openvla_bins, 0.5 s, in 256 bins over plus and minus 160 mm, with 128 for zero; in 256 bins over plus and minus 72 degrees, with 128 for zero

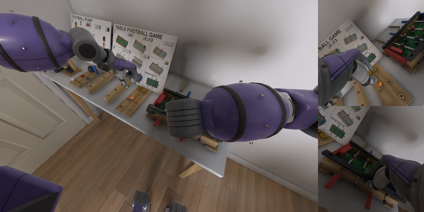R 92 57 429, 1 58 81, 51 -70 50, 11, tips 15 34 124, 23 60 126, 6 60 125, -10 43 56. L -131 -105 499, 0 62 78, -71 55 -44, 13, tips 15 -27 124, 15 -67 125, 6 -44 74, -10 -40 66. Base. Head 14 52. Camera 1237, 0 -62 -78

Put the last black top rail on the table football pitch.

127 133 134 128 128 128 0 128 128 128 128 128 128 128 128 128 128 128 128 128 128 128 128 128 128 35 128 128 128 128 128 128 128 128 128 128 128 128 128 128 128 128 128
